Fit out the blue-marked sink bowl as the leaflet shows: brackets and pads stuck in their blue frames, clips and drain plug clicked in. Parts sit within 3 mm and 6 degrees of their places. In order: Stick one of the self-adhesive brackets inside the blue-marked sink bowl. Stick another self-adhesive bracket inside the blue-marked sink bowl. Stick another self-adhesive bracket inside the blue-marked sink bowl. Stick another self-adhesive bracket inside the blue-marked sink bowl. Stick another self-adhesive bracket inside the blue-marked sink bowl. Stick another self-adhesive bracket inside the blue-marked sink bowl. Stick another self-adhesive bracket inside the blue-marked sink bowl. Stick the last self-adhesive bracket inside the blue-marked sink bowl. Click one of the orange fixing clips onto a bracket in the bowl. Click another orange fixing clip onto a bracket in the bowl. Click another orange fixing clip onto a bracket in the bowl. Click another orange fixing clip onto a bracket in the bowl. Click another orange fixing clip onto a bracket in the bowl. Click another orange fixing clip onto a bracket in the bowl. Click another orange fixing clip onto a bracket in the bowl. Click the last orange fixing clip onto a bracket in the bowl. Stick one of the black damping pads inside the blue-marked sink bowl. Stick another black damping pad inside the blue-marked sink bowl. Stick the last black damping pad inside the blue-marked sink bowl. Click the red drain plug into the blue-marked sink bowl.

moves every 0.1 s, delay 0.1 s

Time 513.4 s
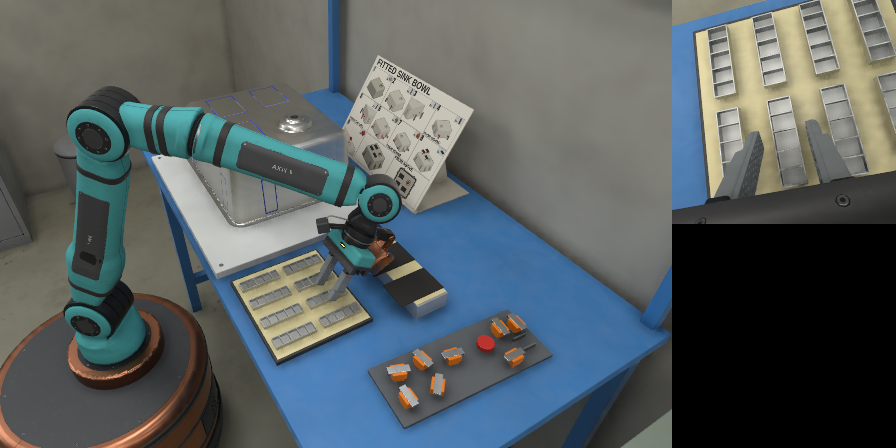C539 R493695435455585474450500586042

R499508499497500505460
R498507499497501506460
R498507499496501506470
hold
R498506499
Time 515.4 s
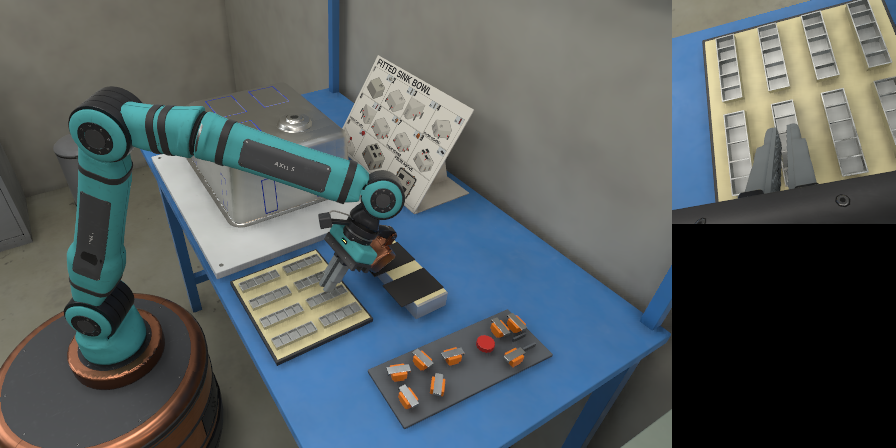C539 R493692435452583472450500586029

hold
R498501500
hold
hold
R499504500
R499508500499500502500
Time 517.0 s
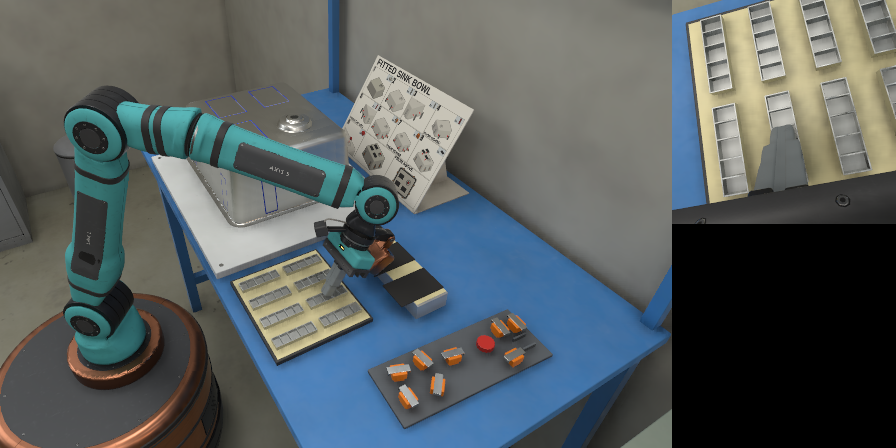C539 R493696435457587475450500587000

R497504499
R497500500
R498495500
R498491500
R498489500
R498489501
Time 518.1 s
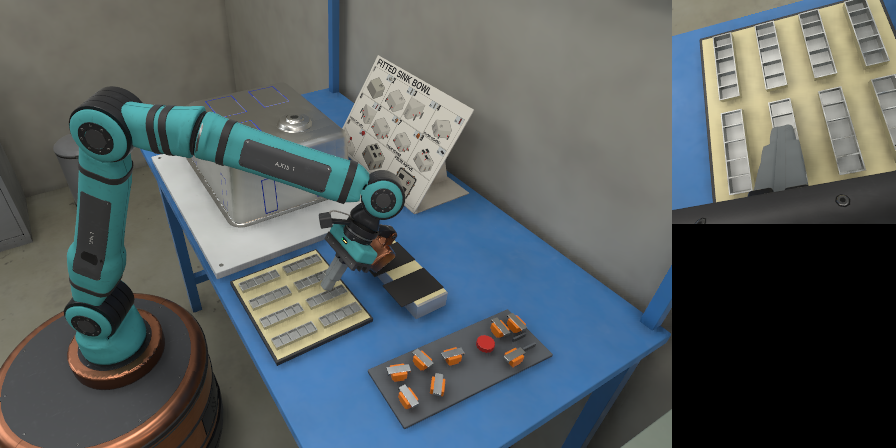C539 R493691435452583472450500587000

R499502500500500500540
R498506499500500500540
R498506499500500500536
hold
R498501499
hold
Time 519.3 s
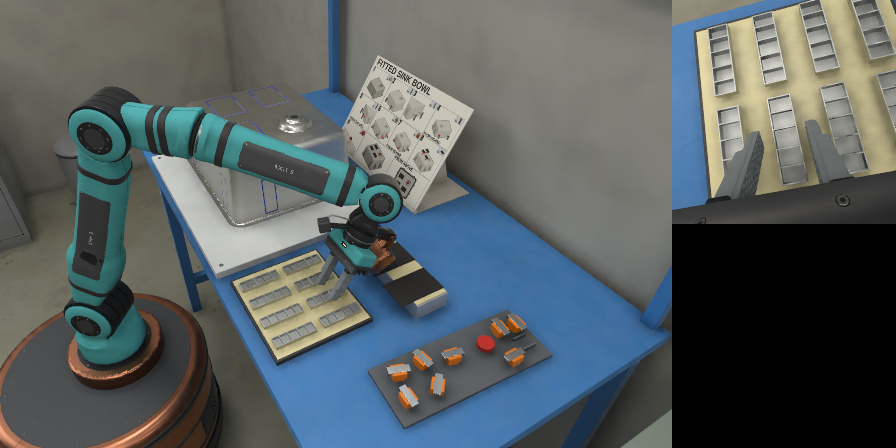C539 R493695436455585474450500586041

R496513498
R496511498
R496510498496500507460
hold
R495508498
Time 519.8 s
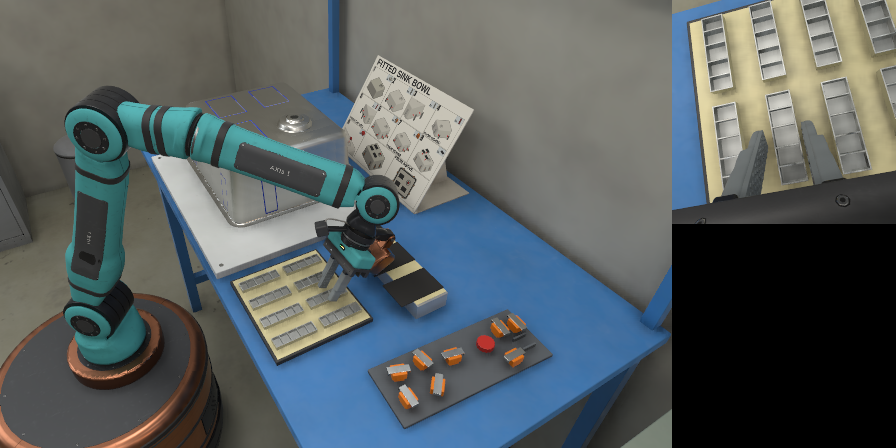C539 R494696435457587475449500586012

hold
R495507498
R495504498
R495501498
R495496498
R495491498
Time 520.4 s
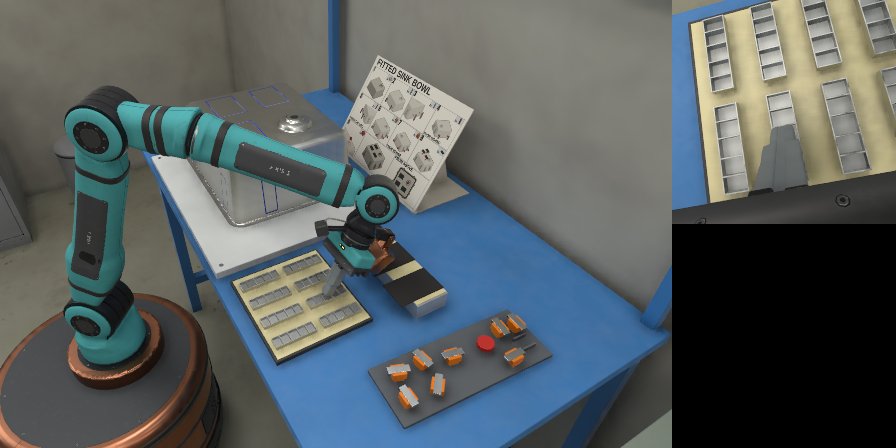C539 R493695435456586474449500586000

R495489498
R496489499
hold
hold
hold
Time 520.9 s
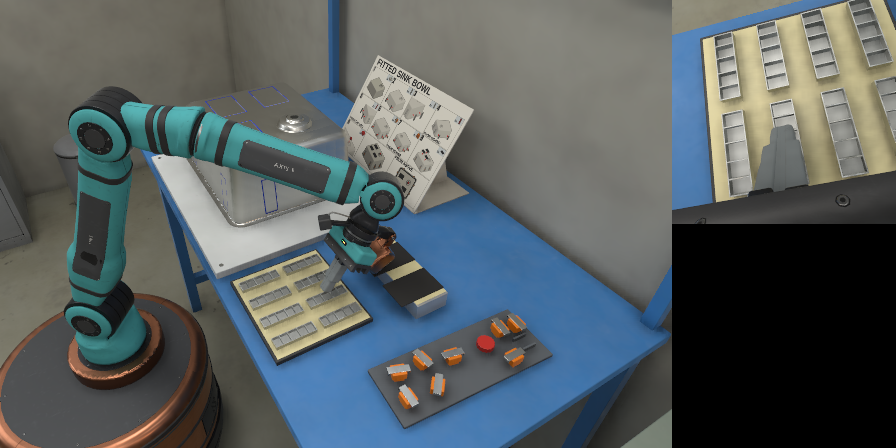C539 R493692435451583472449500586000

hold
R499500500500500500540
R500502500500500500540
R500505500500500500532
R500507500
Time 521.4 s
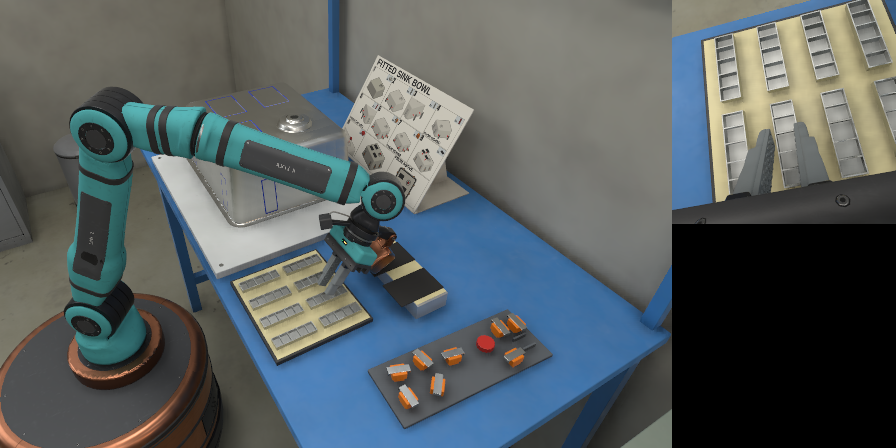C539 R493692435451582471450500586042

R499509500
R499510500
R498511499
R498511499
R498510499
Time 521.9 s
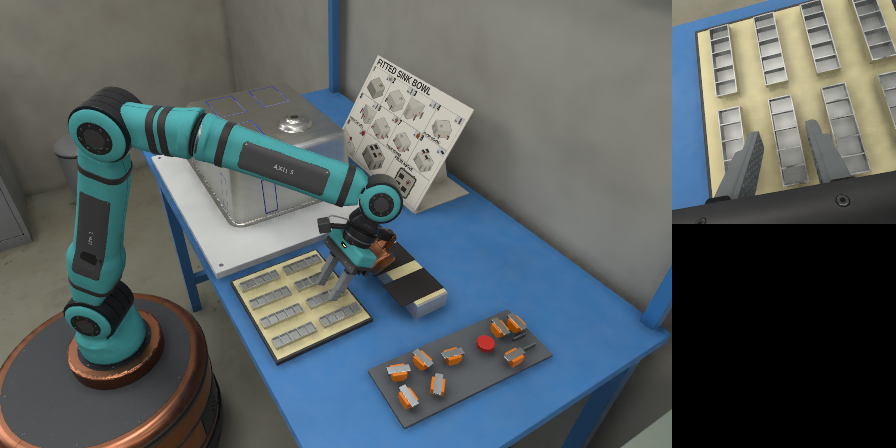C539 R493694435454585473450500586042

R497510499
hold
hold
hold
R496500499
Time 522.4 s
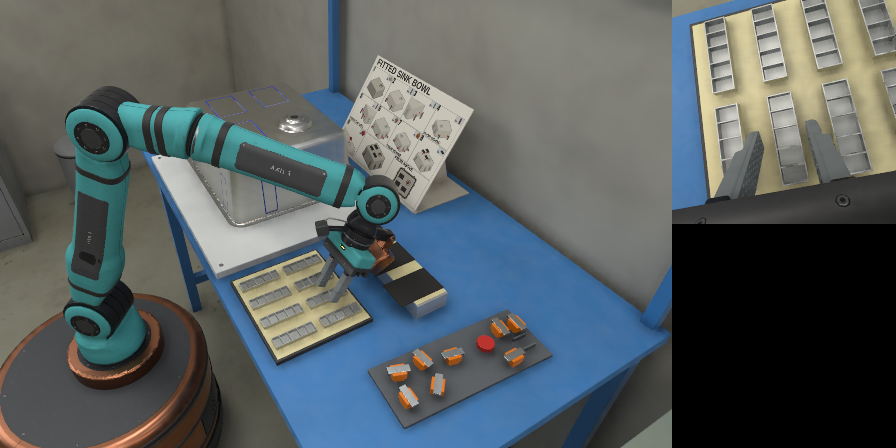C539 R493695435456586474449500586042

R494492497
R484485492497500505500
R473480485498500503500
R459477478500500499500
R454477474502500497500
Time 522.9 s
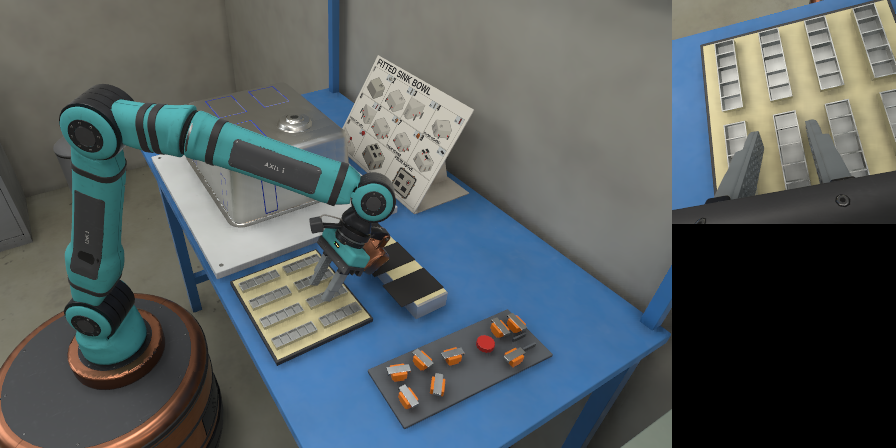C539 R484689430455585473449500586042

R455484475503500495500
R461493479502500496500
R473507486501500497500
R484518492
R493520497
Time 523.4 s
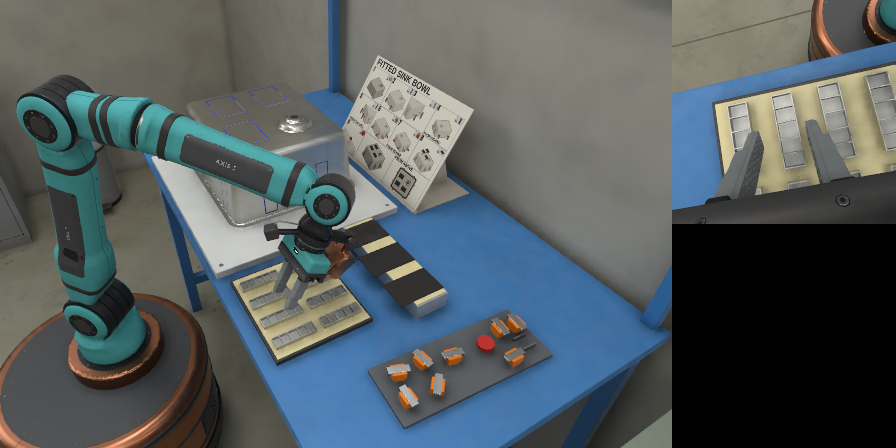C539 R471689422459588476449500586042

R496515499
R497507499
hold
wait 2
R498502500
R498506500500501500500
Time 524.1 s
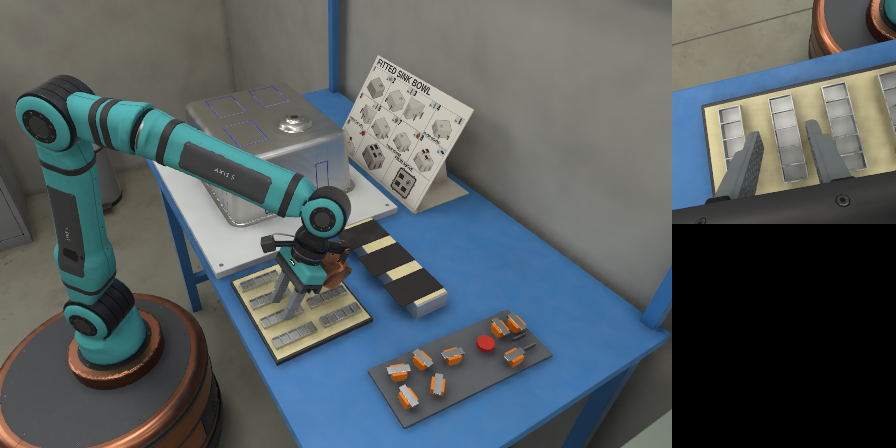C539 R470693422459588476449500586042

R498509501
R499509501
R498507501
R498504500
hold
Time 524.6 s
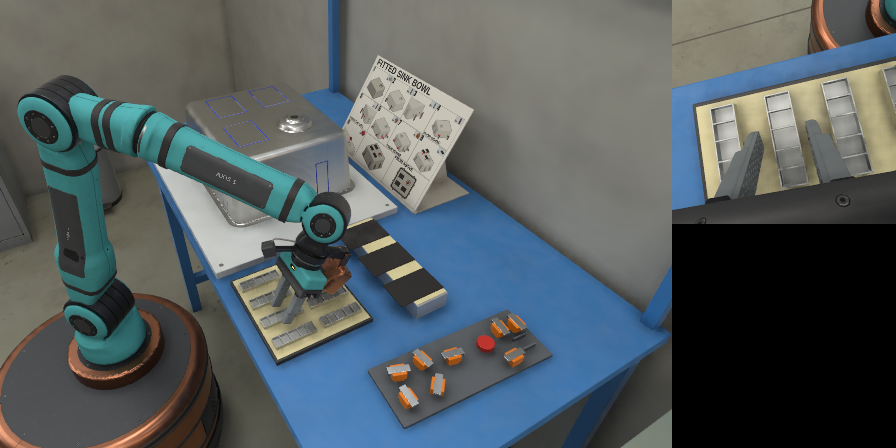C539 R470697422459588476450500587042

hold
R499499500500500500460
R499499500500500500460
R499499500500500500472
hold
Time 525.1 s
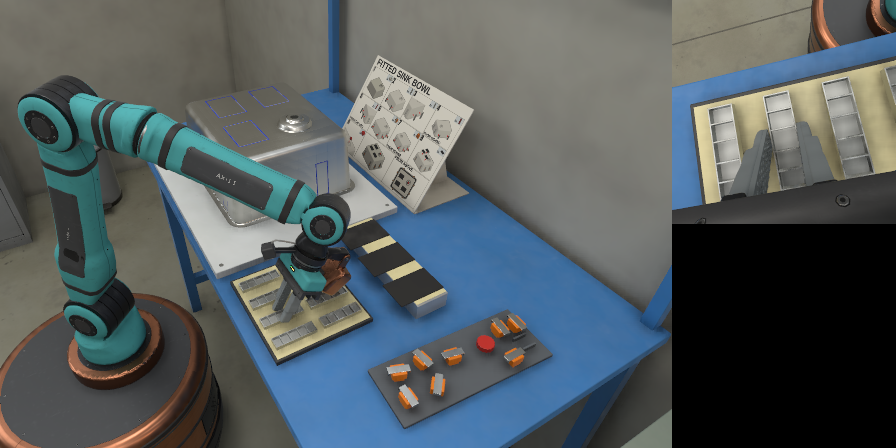C539 R470698422459588476450500587025

hold
R499496500
R499492500
R499487500
R499484500
R499484500
R499486500
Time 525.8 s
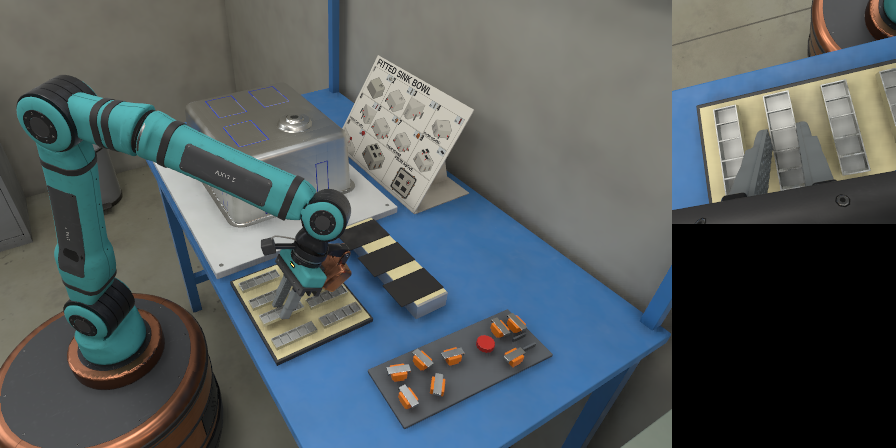C539 R470693422459588476450500587025

hold
hold
R498498500
hold
hold
R498492501501500499500
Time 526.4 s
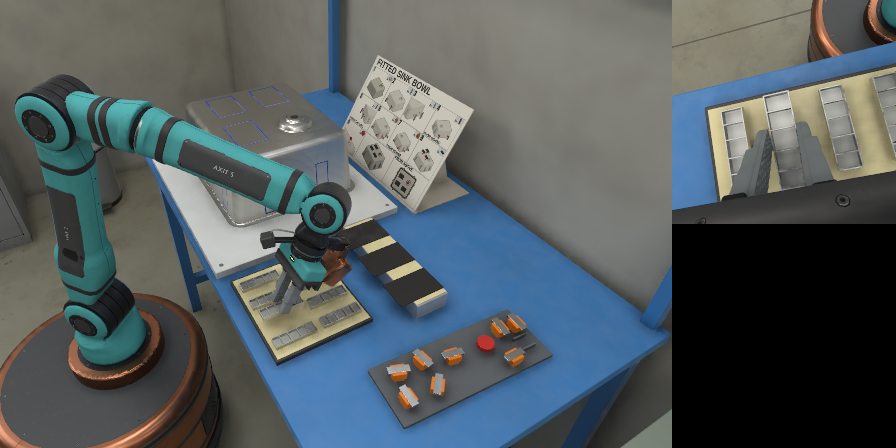C539 R470691422459588476450500587025

R496486503501500498500
R490480511504500494500
R483480521506500489500
R476486530509500484500
R473493536510500482500
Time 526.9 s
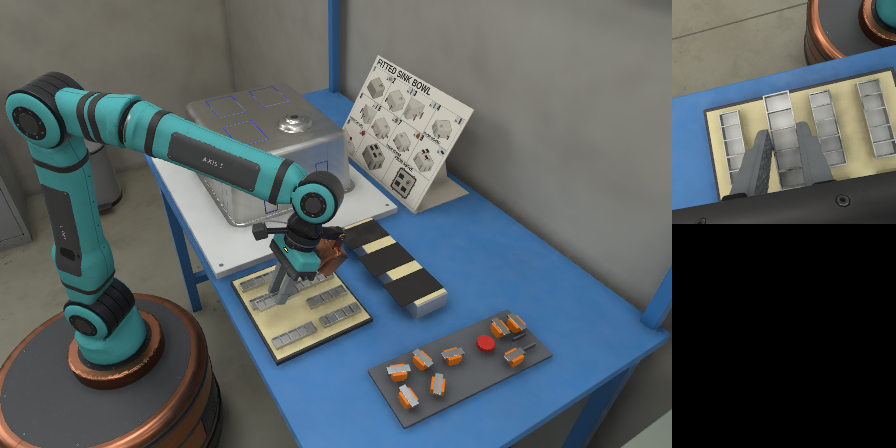C539 R465684428469593482450500586025

R471499538511500481500
R472501539511500481500
R470501539512500480500
R470500539512500480500
R469498540512501480500
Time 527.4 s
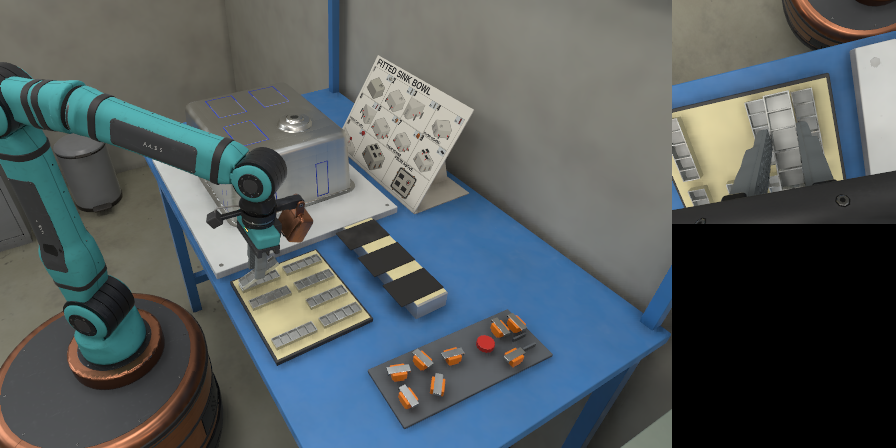C539 R453685445498600498450500586025

R470495542512501480500
R471493545511501480500
R472491547511500480500
R473489549511500481500
R474486549512500481500
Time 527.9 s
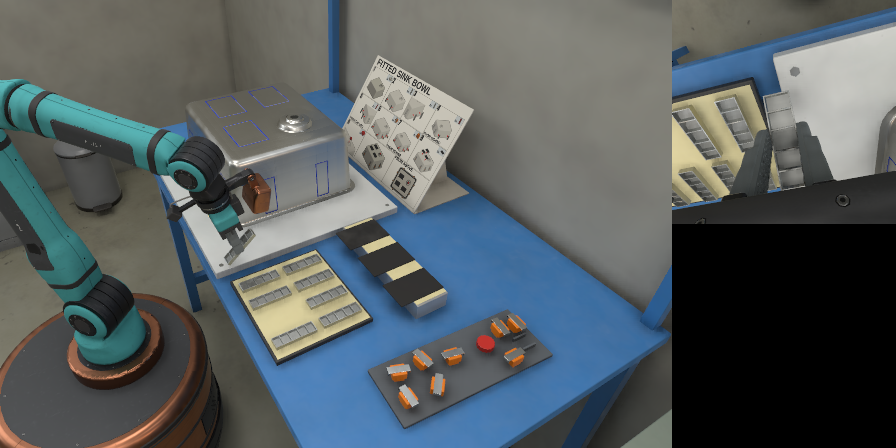C539 R440682465527595515451501587025

R475486550512500480500
R474487549512500480500
R473490547512500480500
R472493544512500480500
R470499541512500480500
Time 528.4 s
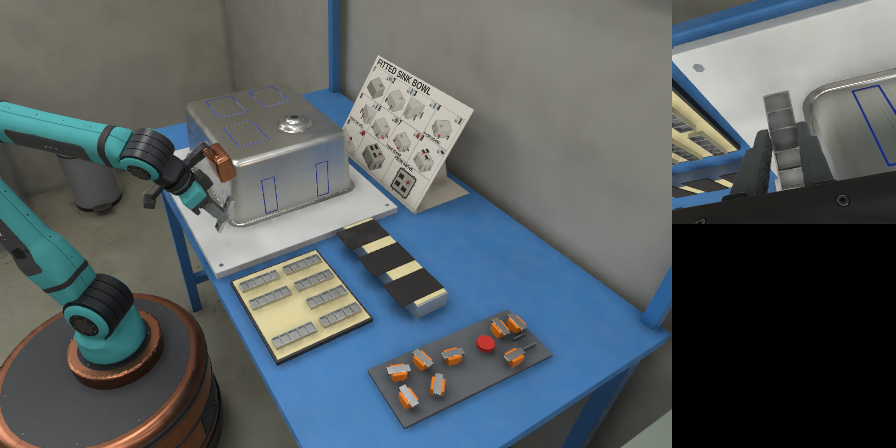C539 R430678485551581529451500587025

R469504537511499481500
R473509535511499482500
R481511532510498483500
R496511529508499487500
R508510524505499491500
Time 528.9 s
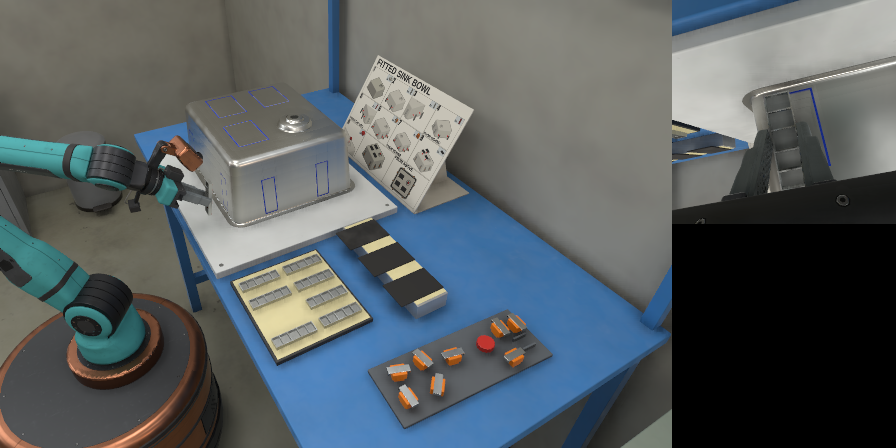C539 R418681501571558541450500587025

R515506517
R513503511
R508500506
hold
hold
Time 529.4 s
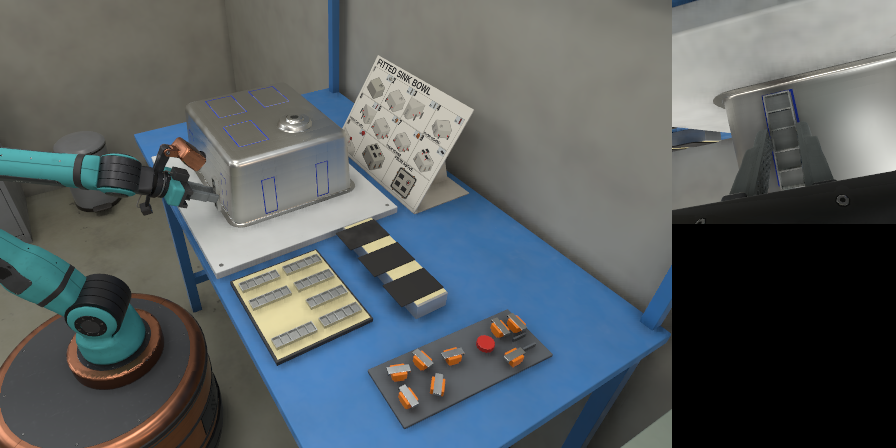C539 R423683508574553543450500586025

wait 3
R501500499
R502501498
R503501498
hold
hold
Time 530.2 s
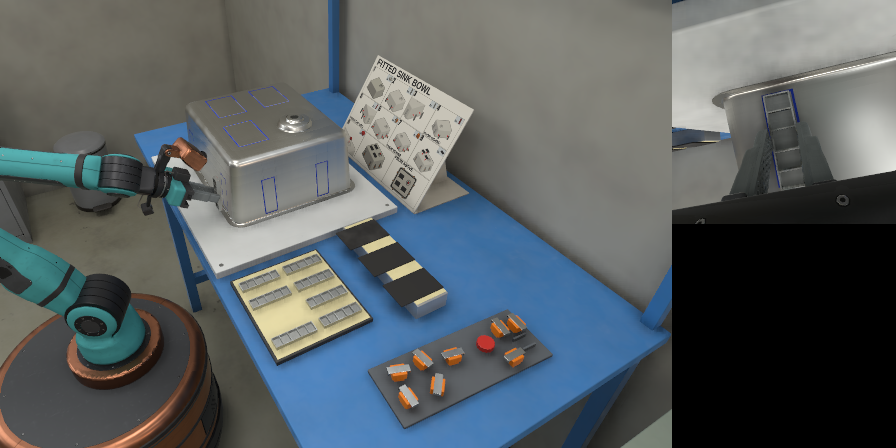C539 R423683507574553543450500586025

hold
R503500502500500500506
R505501503
R507501504
R507501503
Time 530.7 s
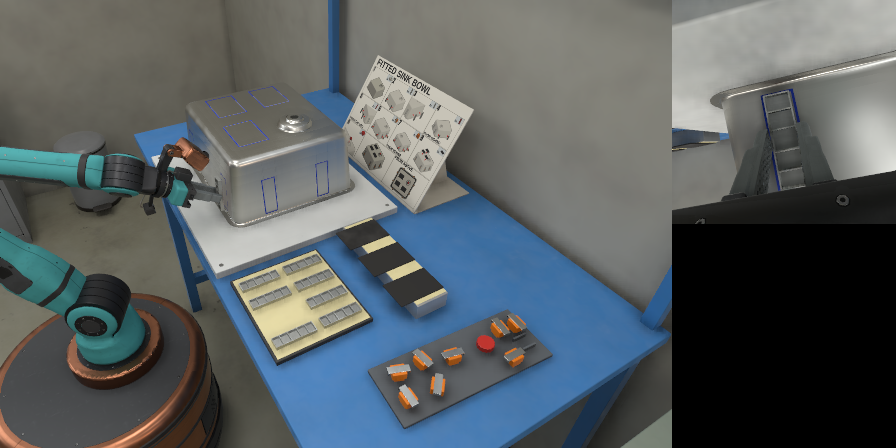C539 R425683508574553542450500586025

R505500503
R504500502
hold
hold
R502500500501500500514
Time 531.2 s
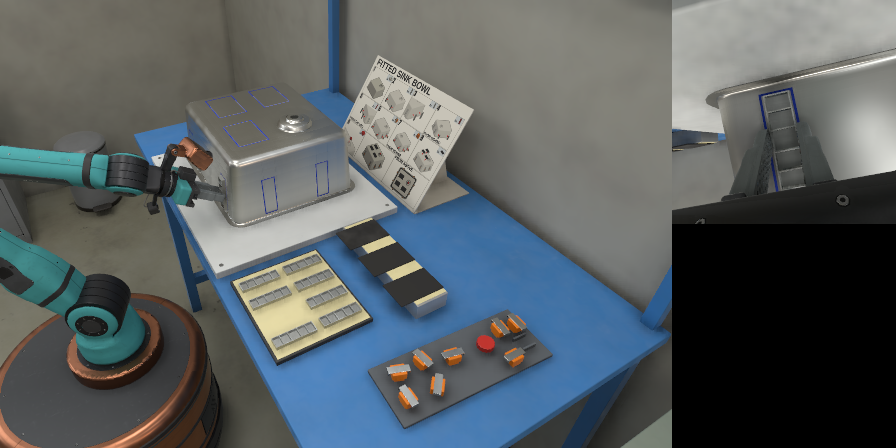C539 R426684509573553543450500586027

R502500500501500500511
hold
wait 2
R498499498
R495499496
R492499494
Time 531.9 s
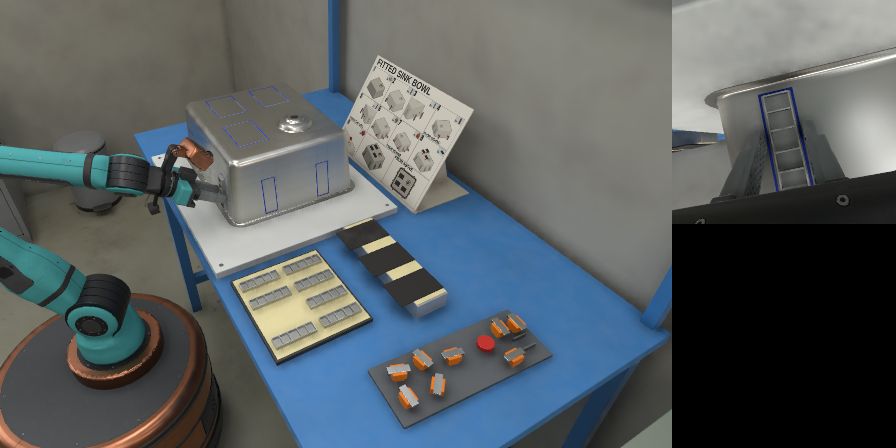C539 R426684509573552543450500586036

R490499493
R490499493
R491498494
R495499496
hold
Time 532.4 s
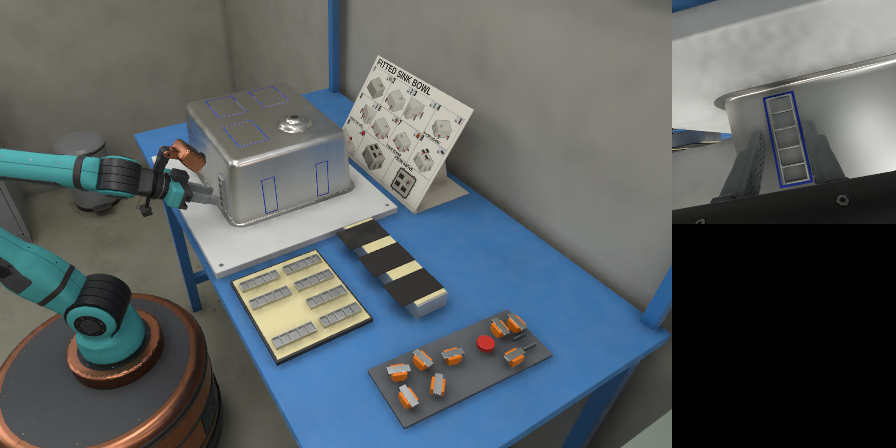C539 R422683507574552543450500586036

hold
hold
R496495496499500500506
R493489491499500502500
R494483482497501506500
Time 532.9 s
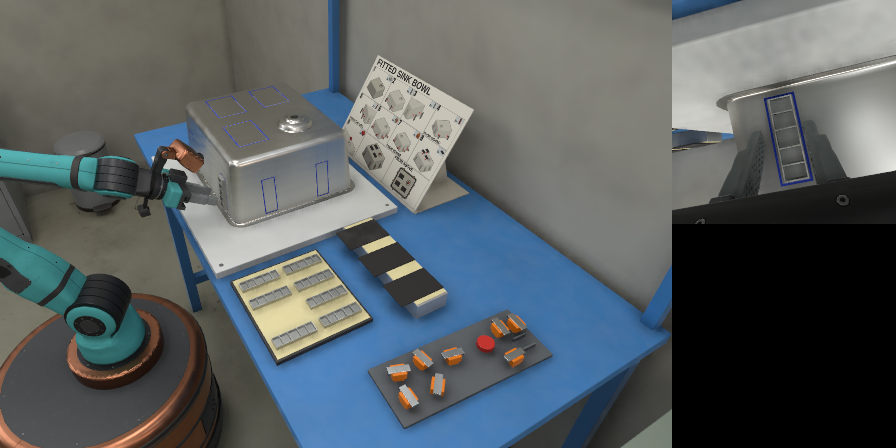C539 R421683506574553543450500586042

R500482475494502511500
R509487472491503516500
R515491471490503518500
R519496470489503520500
R519499469489502520500
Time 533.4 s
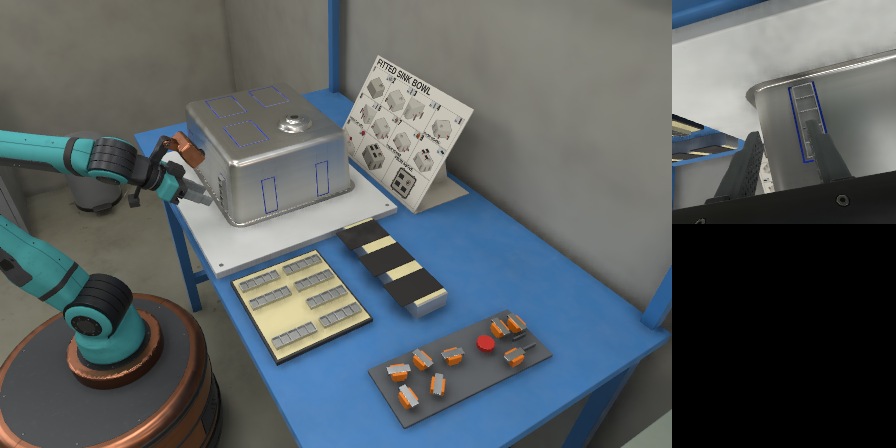C539 R422676495563570534452500588042

R519502469489501521500
R519505468490501520500
R519506466490500520500
R519507466489500520500
R518508467489499521500
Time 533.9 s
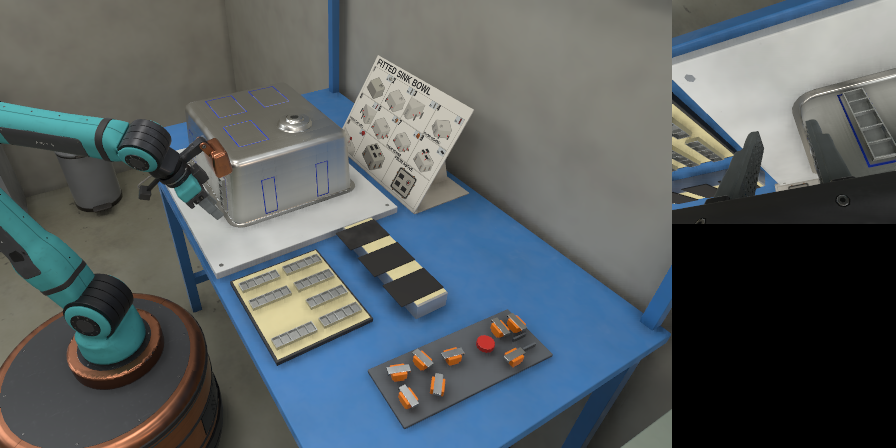C539 R430678481539590521454500589042

R518510469489499521500
R519512470489499520500
R519514471489499520500
R520514471489499520500
R520512471489499520500
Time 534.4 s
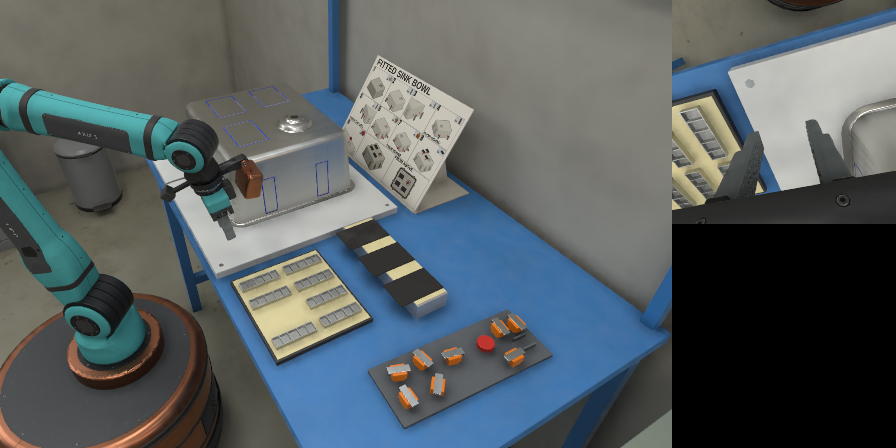C539 R439683468509599505452500588042

R521507472489498519500
R521503473489498519500
R523499474489498520500
R525497473489499520500
R524500474489499519500
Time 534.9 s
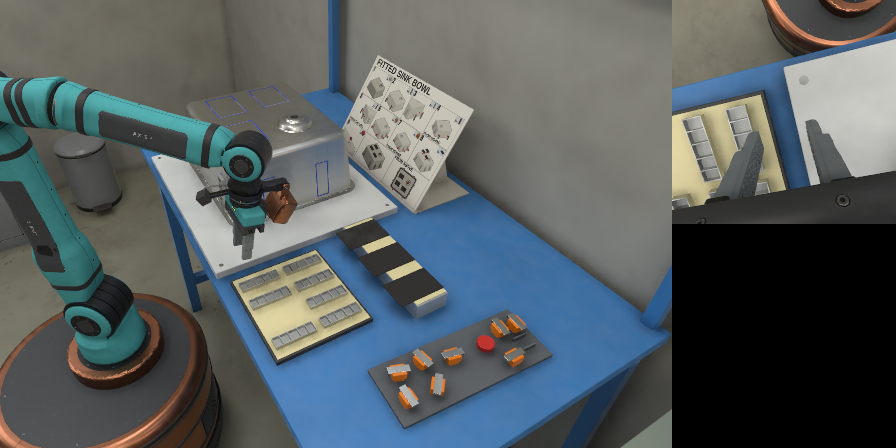C539 R449685456479597488450500587042

R521506475490499516500
R513515482492499512500
R506521488495500507500
R500520494
R498515497499500501500
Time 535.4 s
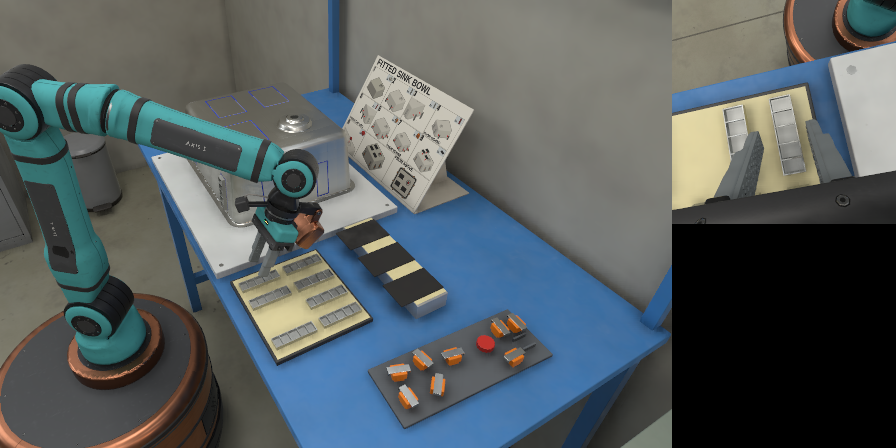C539 R456691447460589477450500586042

hold
hold
hold
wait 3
R497499501
hold
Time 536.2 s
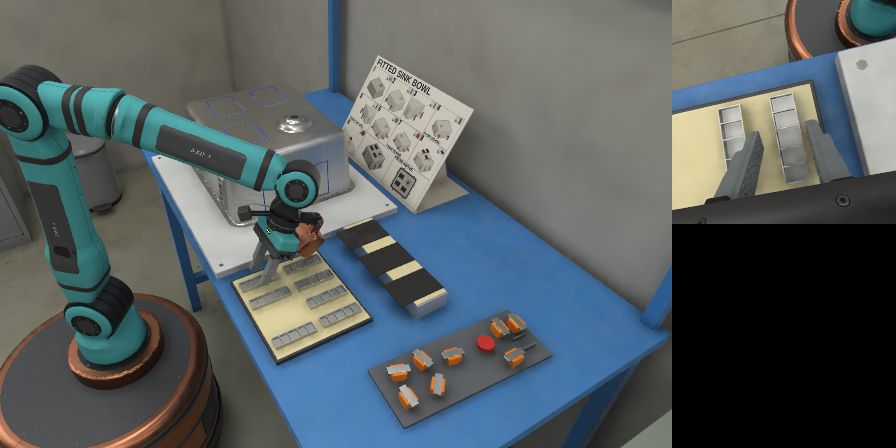C539 R456694446459588476450500586042

R497498501
hold
hold
hold
R499502501
R498505501
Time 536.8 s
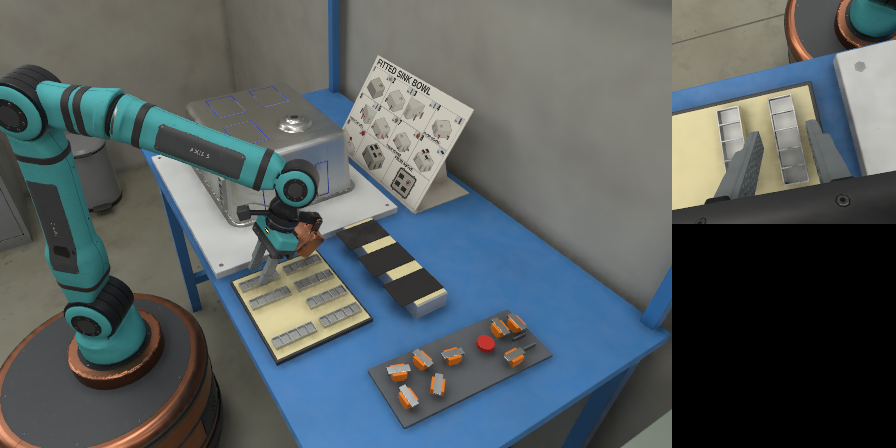C539 R455694447459588476450500586042

R498507501
R498507501
R499505500
R499503500
R499501500
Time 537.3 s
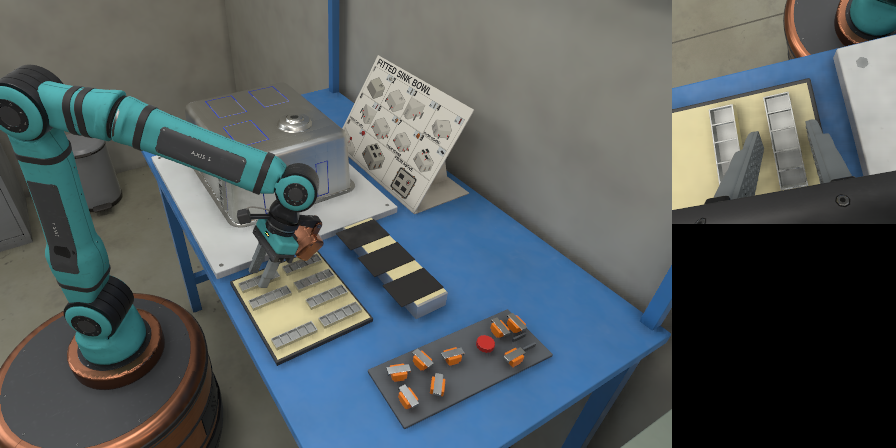C539 R455697447459588476450500586042

R499500500
R499499500500500500460
R499499500500500500460
R499499500500500500463
hold
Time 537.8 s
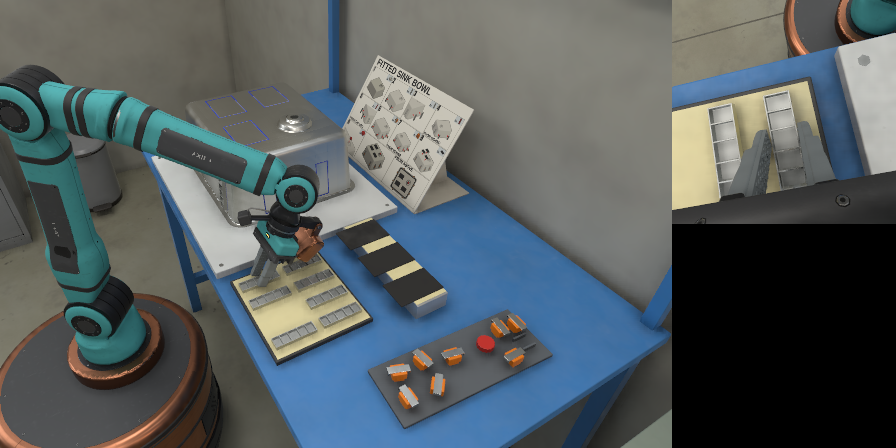C539 R455698447459588476450500586025

R499497500
R498494500
R498489500
R498485500
R499484500
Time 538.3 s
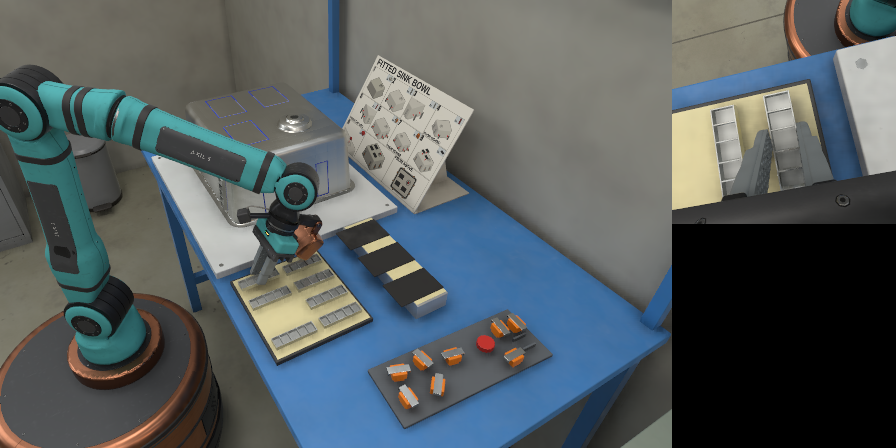C539 R455694447459588476450500586025

R499486500
R499490500
hold
R499497500
hold
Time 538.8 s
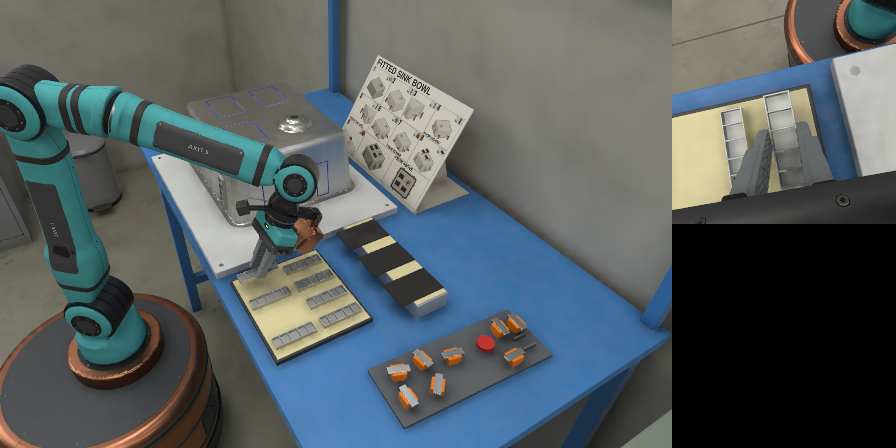C539 R455691447459588476450500586025

hold
R496492501500500499500
R493485502501500498500
R481479506503499494500
R469479510506499490500
R455484517509499485500
R448490523510499483500
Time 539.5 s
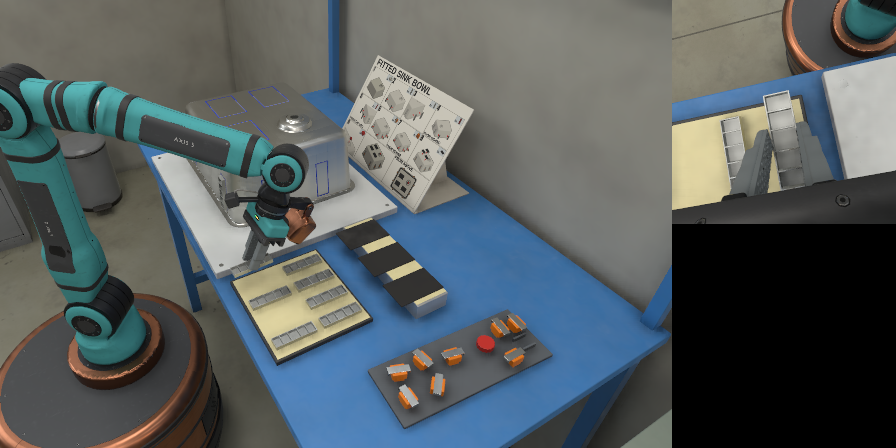C539 R446684450469593481449500586025

R447496530511500482500
R450499535510502483500
R454501540510504483500
R457500545509505484500
R459499549509506485500
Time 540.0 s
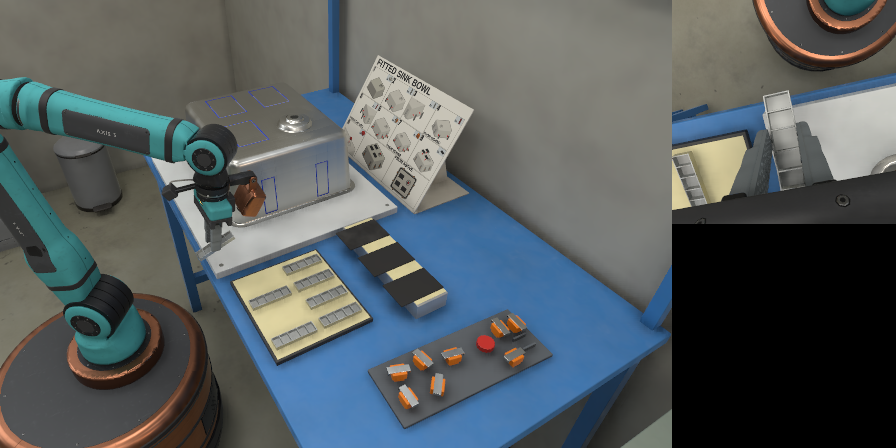C539 R424684466495600496451501587025

R463497553508507485500
R467497554508507486500
R471496555508506485500
R477496552508505486500
R482496548507504487500
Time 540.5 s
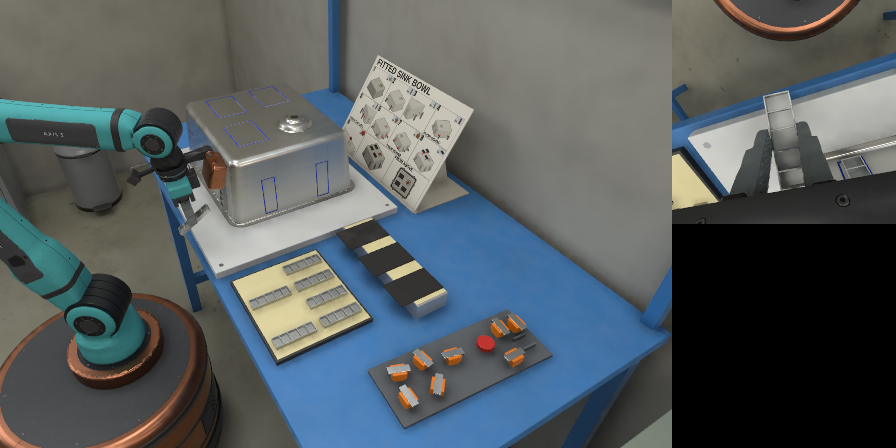C539 R410683490518598506460501592025

R487496545506503488500
R491496542506501488500
R493495541506500488500
R494494539506499488500
R494494540506498487500
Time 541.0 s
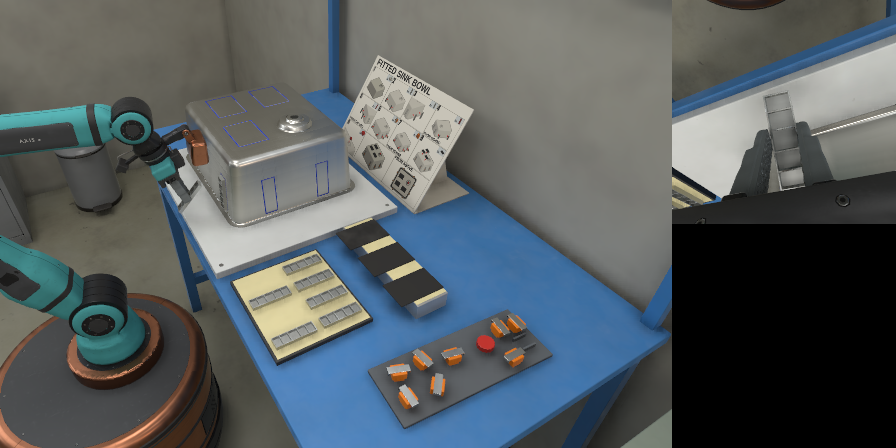C539 R405681507534593513463501593025

R495495540507497487500
R495496540507496487500
R494496540507496487500
R493496539507496487500
R492497538507496487500
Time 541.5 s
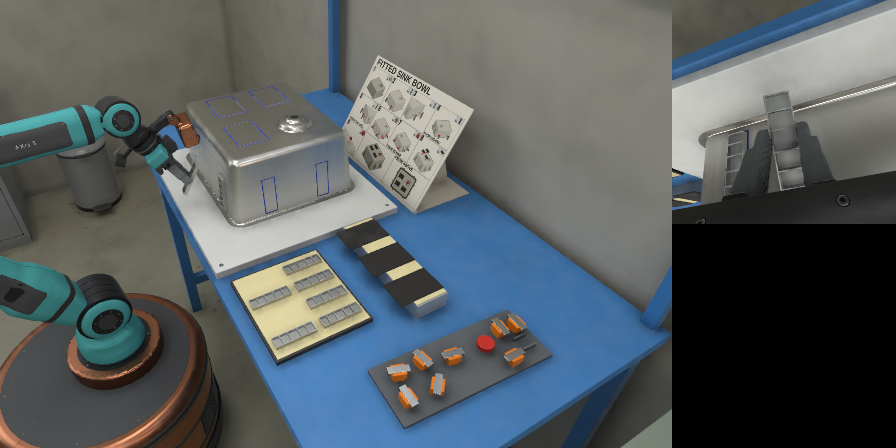C539 R402680526553582524459500591025

R490498538506496488500
R487499537506496489500
R486500537506496489500
R484500535506496490500
R481502534505496490500
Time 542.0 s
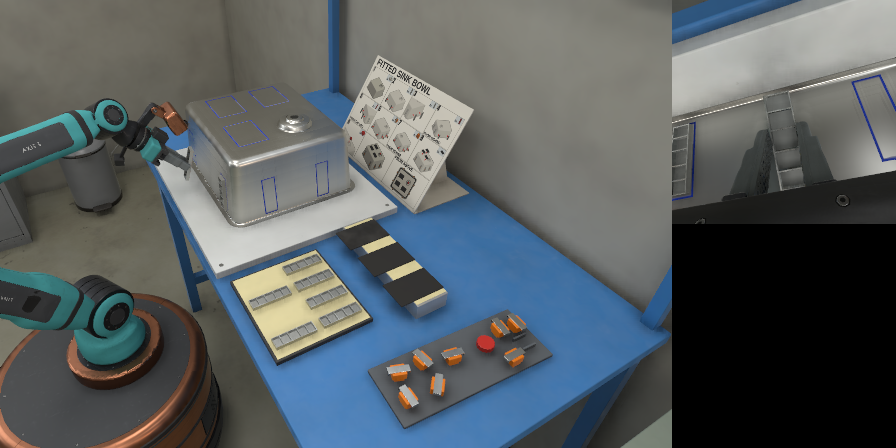C539 R396679542565568534454500589025

R480503533505497491500
R479505537505497490500
R480508541505497490500
R489508541505498492500
R501506535504498495500
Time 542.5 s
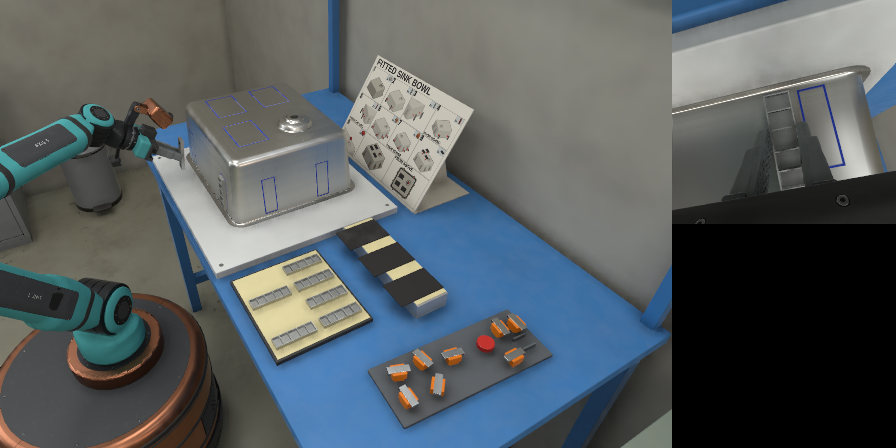C539 R388682558573555541450500587025

R509503524502499497500
R510501514
R506499506
hold
R500499500
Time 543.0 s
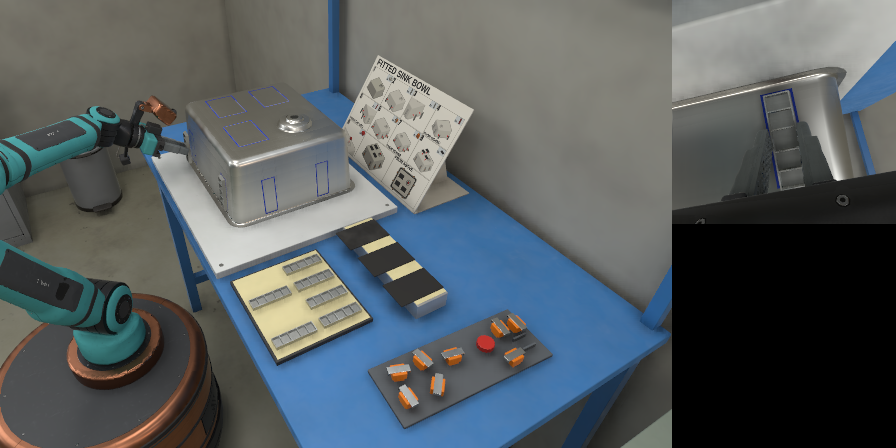C539 R391683564573553543449500586025

hold
hold
R502500500500500500506
R504501501
R505501502
R505500502
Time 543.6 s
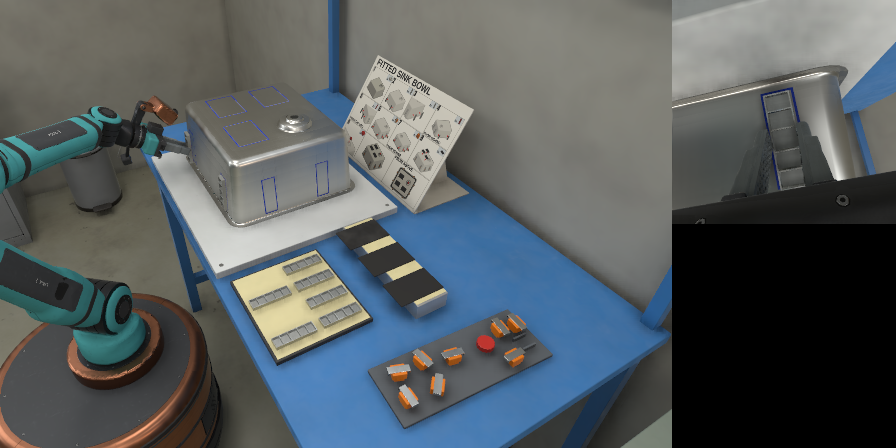C539 R392683565573553543449500586025

R504500502
R503499502
hold
R501499501
hold
